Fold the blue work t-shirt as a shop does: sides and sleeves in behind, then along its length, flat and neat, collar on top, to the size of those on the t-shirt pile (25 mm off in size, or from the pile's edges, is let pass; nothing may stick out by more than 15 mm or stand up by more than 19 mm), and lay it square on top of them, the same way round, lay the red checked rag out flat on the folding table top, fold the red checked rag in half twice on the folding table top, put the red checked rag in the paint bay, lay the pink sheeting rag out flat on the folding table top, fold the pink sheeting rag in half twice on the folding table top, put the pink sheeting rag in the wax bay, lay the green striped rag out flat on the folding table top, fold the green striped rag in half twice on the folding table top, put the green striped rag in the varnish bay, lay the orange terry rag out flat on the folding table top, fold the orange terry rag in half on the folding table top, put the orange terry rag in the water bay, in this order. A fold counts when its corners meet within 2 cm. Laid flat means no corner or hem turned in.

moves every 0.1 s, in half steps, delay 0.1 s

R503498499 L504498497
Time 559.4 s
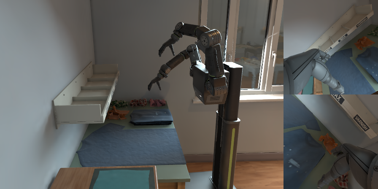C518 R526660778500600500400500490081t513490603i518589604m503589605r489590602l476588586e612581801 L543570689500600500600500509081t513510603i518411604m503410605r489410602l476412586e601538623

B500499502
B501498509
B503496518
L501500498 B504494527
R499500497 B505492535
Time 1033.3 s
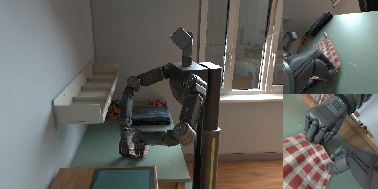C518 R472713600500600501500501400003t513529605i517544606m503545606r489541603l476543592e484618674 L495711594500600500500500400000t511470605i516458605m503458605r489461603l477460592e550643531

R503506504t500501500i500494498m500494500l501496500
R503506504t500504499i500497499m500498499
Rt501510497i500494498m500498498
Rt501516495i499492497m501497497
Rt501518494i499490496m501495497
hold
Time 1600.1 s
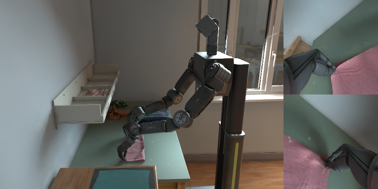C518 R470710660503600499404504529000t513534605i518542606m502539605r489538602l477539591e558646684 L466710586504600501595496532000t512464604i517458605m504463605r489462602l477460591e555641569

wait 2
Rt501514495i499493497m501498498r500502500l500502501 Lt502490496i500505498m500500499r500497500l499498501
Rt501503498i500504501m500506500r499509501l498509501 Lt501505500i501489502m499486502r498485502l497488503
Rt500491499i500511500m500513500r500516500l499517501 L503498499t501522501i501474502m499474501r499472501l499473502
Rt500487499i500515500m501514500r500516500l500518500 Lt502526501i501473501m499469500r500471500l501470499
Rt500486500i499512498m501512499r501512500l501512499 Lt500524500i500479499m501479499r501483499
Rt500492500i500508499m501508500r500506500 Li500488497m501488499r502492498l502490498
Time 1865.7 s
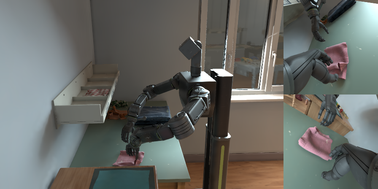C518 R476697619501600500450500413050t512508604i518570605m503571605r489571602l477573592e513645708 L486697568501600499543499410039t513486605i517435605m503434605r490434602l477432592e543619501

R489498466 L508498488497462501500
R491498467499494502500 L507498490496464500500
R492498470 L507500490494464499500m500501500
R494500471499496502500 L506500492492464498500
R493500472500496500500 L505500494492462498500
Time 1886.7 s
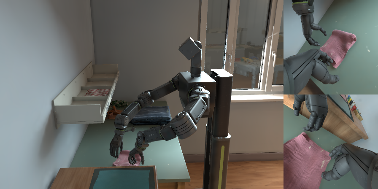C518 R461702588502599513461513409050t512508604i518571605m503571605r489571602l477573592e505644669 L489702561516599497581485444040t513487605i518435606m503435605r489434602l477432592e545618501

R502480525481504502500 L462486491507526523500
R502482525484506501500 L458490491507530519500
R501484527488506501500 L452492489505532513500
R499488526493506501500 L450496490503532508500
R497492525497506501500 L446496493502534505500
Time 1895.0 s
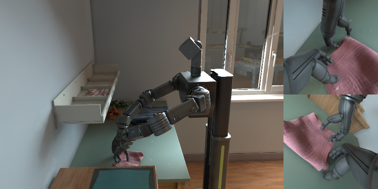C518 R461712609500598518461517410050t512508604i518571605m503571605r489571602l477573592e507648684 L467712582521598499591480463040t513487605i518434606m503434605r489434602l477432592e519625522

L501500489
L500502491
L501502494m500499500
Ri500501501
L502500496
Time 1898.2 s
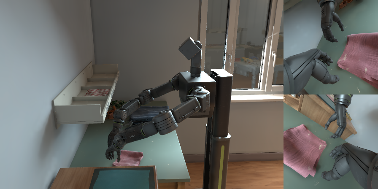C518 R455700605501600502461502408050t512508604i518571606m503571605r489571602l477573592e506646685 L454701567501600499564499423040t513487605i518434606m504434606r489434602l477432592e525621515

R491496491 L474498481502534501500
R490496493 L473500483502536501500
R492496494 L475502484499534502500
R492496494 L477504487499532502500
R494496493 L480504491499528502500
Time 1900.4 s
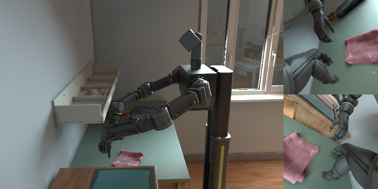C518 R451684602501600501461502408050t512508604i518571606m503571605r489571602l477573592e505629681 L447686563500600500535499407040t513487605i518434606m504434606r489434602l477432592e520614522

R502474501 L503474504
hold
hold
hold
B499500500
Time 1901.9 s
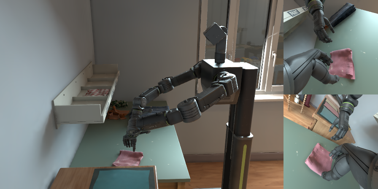C518 R494680607500600501459501409050t512508604i518571606m503571605r489571602l477573592e549625684 L489681567500600500534500406040t513487605i518434606m504434606r489434602l477432592e560610526

B483500499
hold
hold
hold
hold
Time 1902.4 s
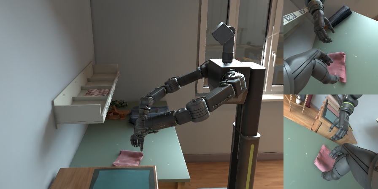C518 R497680607501600501459502409050t512508604i518571606m503571605r489571602l477573592e553625684 L492682568501600500533499406040t513487605i518434606m504434606r489434602l477432592e564610527

hold
hold
R503498504
hold
hold
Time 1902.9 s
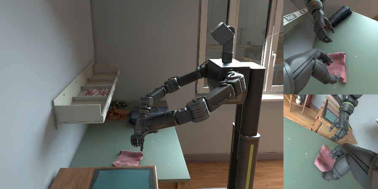C518 R498680607501600501459502409050t512508604i518571606m503571605r489571602l477573592e553625684 L492682568501600500533499406040t513487605i518434606m504434606r489434602l477432592e564610526

hold
hold
R504500502 L504498502
R504510502e500512496 L504510502e497514505
R502528501e500528496 L501528503e497532505
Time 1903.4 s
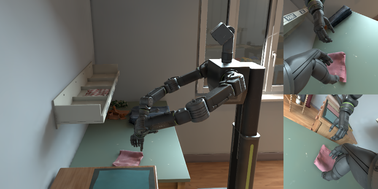C518 R498680607501600501459502409050t512508604i518571606m503571605r489571602l477573592e553625685 L492682568500600500533499406040t513487605i518434606m504434606r489434602l477432592e564611526

R502544501e500546496 L501546503e497550507
R501554503e500556496 L501554503e497558507
R501554503e500556496 L504554502e497558505
R504546502e499550497 L504544502e498550504
R504528502e499534497 L504526502
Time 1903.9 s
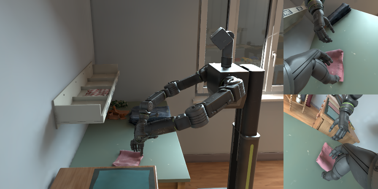C518 R497691607501600501459502409050t512508604i518571606m503571605r489571602l477573592e553635684 L492693568501600500533499406040t513487605i518434606m504434606r489434602l477432592e564621526

hold
hold
hold
hold
R504498506 L500500504500496500500t500499500i500501500m500501500r500504500l500504500
R506496511500502500500 L497502507500492500500t500493499i500504499m500503499
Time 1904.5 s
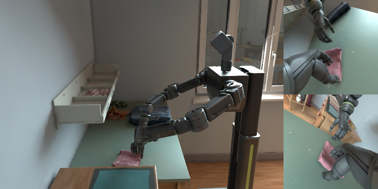C518 R498692607501600501459502409050t512508604i518571606m503571605r489571602l477573592e553637685 L492694568500600500533499406040t513487605i518434606m504434606r489434602l477432592e564623526

R508496521500504500500 L490504511500486500500t500497500i500503500r500502500l500502500
R510494531 L486506516500480500500t500495499i500503499r500501500l500501500
R515494540497506501500 L482508520500474500500t501487497i500507499m500504499
R517492548497506501500 L478510523499470502500t500497500i500501500m499500500
R522492552497508501500 L475512526499466502500t500492499i500504500m500502500
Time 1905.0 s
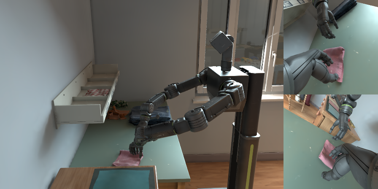C518 R499692612500600501456501410050t512508604i518571606m503571605r489571602l477573592e554637692 L489696570501600500545499411025t513477603i518441604m504439604r490438603l477436592e563623528

R522492557 L474512528499466502500t499507502i500497501m500499501
R527492557500506500500 L473512525499464502500
R528492557 L474512523499464502500t500507501
R532492559499504497500 L473512525501464503500e478490532
R532494559 L475512526501466503500
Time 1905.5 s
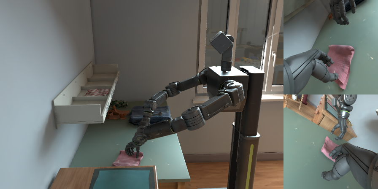C518 R504690624500600500452500412050t512508604i518571606m503571605r489571602l477573592e558638705 L483699575501600500566499425031t513482605i518439605m504438605r490438603l477436592e560623533

R534494560 L475512526499466502500
R536496559500502500500 L476512524500466500500
R540496556e528490557 L476512524500464500500
R544496553 L476510524500464500500
R548496553 L476510524499464502500
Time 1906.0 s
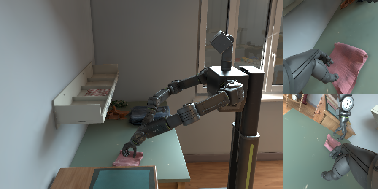C518 R510689636500600500451500413050t512508604i518571606m503571605r489571602l477573592e565636718 L478702580501600500582499443032t513483605i518439605m504438605r490438603l477436592e555620541

R550496554 L476508524499466502500e476494555
R553498556 L478510523499468502500e483504551
R554498554 L480512519499470502500e487514547
R557498553 L486516516499476502500e494522537
R560498550 L490518511500482500500
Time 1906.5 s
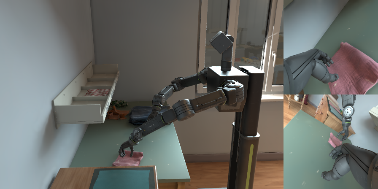C518 R522689648499600500451500413050t512508604i518571606m503571605r489571602l477573592e574634730 L472705584500600500594500465032t513483605i518439605m504438605r490438603l477436592e551620550

R564496547501498498500 L496522505
R564496543501496498500 L501526503
R562496538501494498500 L503528499
R557498529 L503526499
R545500521500496500500 L503522499
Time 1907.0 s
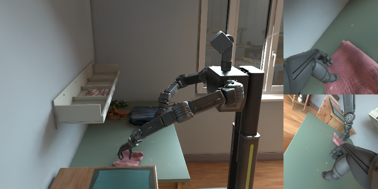C518 R534688657500600500453500412050t512508604i518571606m503571605r489571602l477573592e584630739 L471711585501600500595499470032t513483605i518439605m504438605r490438603l477436592e551626554

R533500513 L503516499
R521500507
R510500502501498498500
hold
hold
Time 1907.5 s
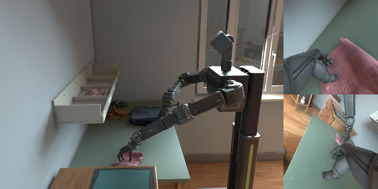C518 R538688659500600500454500411050t512508604i518571606m503571605r489571602l477573592e587629741 L471713585501600500595499470032t513483605i518439605m504438605r490438603l477436592e552628555

hold
R503498499 Lm500501500
hold
L505498498
L506498496
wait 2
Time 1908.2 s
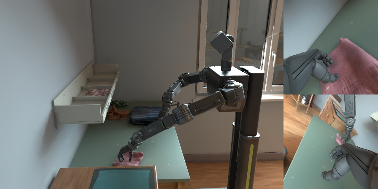C518 R538688659501600500454500411050t512508604i518571606m503571605r489571602l477573592e587629741 L471713585501600500595499470032t513483605i518439605m504439605r490438603l477436592e552628555

Lm499500500
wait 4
L504500500
L504502500m501499500
hold
hold
hold
L504502500
hold
Lt499500500i500499499
hold
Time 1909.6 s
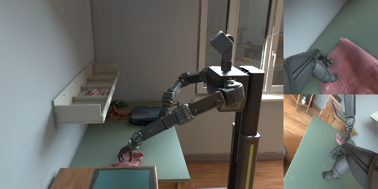C518 R538688659500600500454500411050t512508604i518571606m503571605r489571602l477573592e587629741 L471713585501600500595499470032t513483605i518438604m504438605r490438603l477436592e552628555

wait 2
L509502500t499501500i500500501
L513500500500498500500
L523500502i500501501
L536502504500496500500
L550502506500496500500
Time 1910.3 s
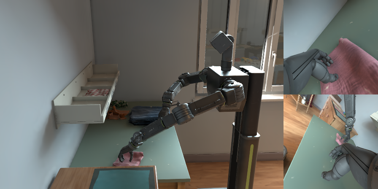C518 R538688659501600500454500411050t512508604i518571606m503571605r489571602l477573592e587629741 L473713585500600500596500471033t512483604i518437606m504438605r490438603l477436592e551625553

L563502507500494500500
L571502509501494498500
L573502510501492498500t501501500i500502500m499501501
L572502511500492500500m499501500
L570502511500492500500
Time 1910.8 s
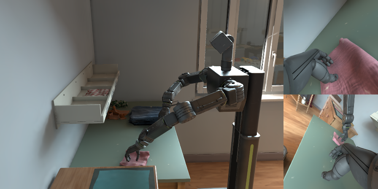C518 R538688659501600500454500411050t512508604i518571606m503571605r489571602l477573592e587629741 L486713587500600500597500476032t512483604i518438606m503438606r490438603l477436592e554622543

L570504511500494500500t501501500m500501500
L570504511501494498500i500501499
L570504511501494498500
L571504509501494498500
L571504509501492498500
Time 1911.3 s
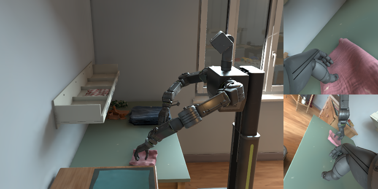C518 R538688659501600500454500411050t512508604i518571606m503571605r489571602l477573592e587629741 L498713589500600500598500480032t513483604i518439605m503438605r490438603l477436592e559625535

L571504509500492500500m501501500
L570504511500492500500i500499501m501501500
L569504508500494500500
L570504511501494498500
L571504509501494498500t500502500
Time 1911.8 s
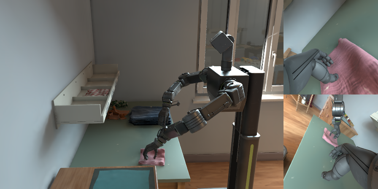C518 R538688659501600500454500411050t512508604i518571606m503571605r489571602l477573592e587629741 L512713591499600500599501485032t513483604i518438606m504438605r490438603l477436592e563628530

L570504511499492497500
L571504509499492497500
L571504509499492497500
L571504509501492498500
L570504511500494500500t500501501
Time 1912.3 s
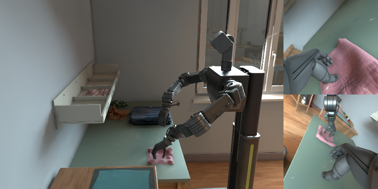C518 R538688659501600500454500411050t512508604i518571606m503571605r489571602l477573592e587629741 L525713593500600500600500491033t513484604i518438606m504438605r490438603l477436592e567631527

L568504510500494500500
L569504508499494497500i500501500
L571504509499492497500i500501499
L571504509501492498500m499500500
L570504511500492500500i500501499
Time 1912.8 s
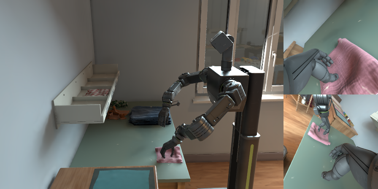C518 R538688659501600500454501411050t512508604i518571606m503571605r489571602l477573592e587629741 L539713595500600500600500496031t513482605i518438605m504439605r490438603l477436592e570636526

L566502509500494500500t500502500
L560504508500494500500i500500501
L550504506t500503500
L540502505500496500500
L528502502
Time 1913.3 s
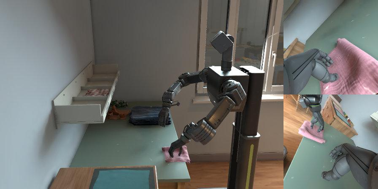C518 R538688659501600500454501411050t512508604i518571606m503571605r489571602l477573592e587629741 L550713597500600500600500500031t513482604i517439606m503438605r490438603l477436592e573641526

Lm501501500
hold
hold
Li500499499
hold
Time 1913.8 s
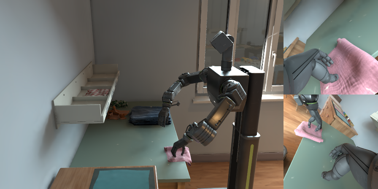C518 R538688659501600500454501411050t512508604i518571606m503571605r489571602l477573592e587629741 L553713597500600500600500501032t513483604i517439606m504438605r490438603l477436592e573642527

Le488492507
hold
hold
L502496501500502500500
L502490501500506500500
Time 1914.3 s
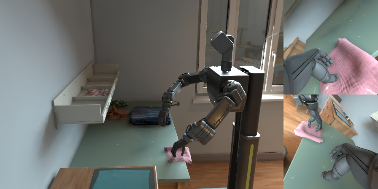C518 R538688659501600500454501411050t512508604i518571606m503571605r489571602l477573592e587629741 L553713597500600500600500501033t513483604i518438605m504439605r490438603l477436592e572640527

L500482500501514503500i500500501
L498476499500518504500t500499500m500499500
L498480499500516504500
Li500501500
Lt500499500
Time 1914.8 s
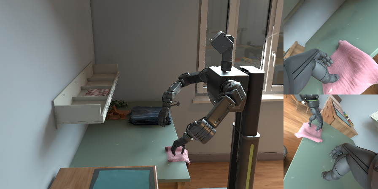C518 R538688659500600500454501411050t512508604i518571606m503571605r489571602l477573592e587629741 L552710597498600500600502492033t513484605i517438606m504438605r490438603l477436592e572638525

hold
hold
hold
hold
L500500500
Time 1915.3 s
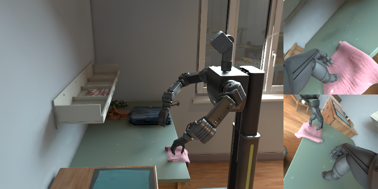C518 R538688659501600500454501411050t512508604i518571606m503571605r489571602l477573592e587629741 L552709597498600500600502491033t513483605i517438605m504438605r490438603l477436592e572638525

hold
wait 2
L500496500502512505500t500502500i500497500m500498500r500497500l500498500
L496492500504522511500t500508500i500492500m500492500r500492500l500492500
L494488499506530516500t500513500i500487500m500487500r500488500l500489500
L489486499507532519500t500517500i500483500m500483500r500484500l500487498e509476476
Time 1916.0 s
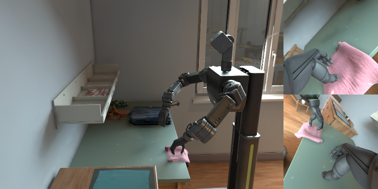C518 R538688659501600500454500411050t512508604i518571606m503571605r489571602l477573592e587629741 L551708597493600502598507482046t513490605i518431606m504431605r489431603l477429592e573636523

L487488499506532520500t500518499i500485500m500482500r500482499l500488496
L487488499507530523500t500514499i500487499m500487500l500489495
L489490499508524526500r500492499
L493488501511518529500r500497500
L500488500512510532500
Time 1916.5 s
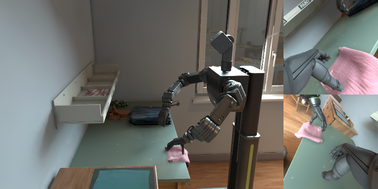C518 R538688659501600500454501411050t512508604i518571606m503571605r489571602l477573592e587629741 L548706598479598508591522465081t512509604i518413605m504413606r489413602l477414587e576634518

L506486501513502533500
L511488501515496534500
L514488502515492534500e542544495
L516490503514490535500e549552499
L517492501514488535500e553556500
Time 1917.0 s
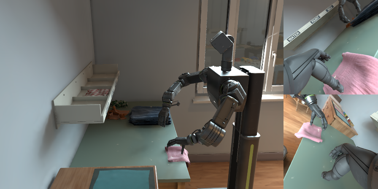C518 R538688659501600500454501411050t512508604i518571606m503571605r489571602l477573592e587629741 L549703598455588517582548468081t512509604i518413605m504413606r489412602l477413586e584641516

L520494500514488535500e553556505
L520496500514486535500e551556508
L523496502513486535500e552556516
L527498504511484534500e554558521
L537500506507482532500e565564526
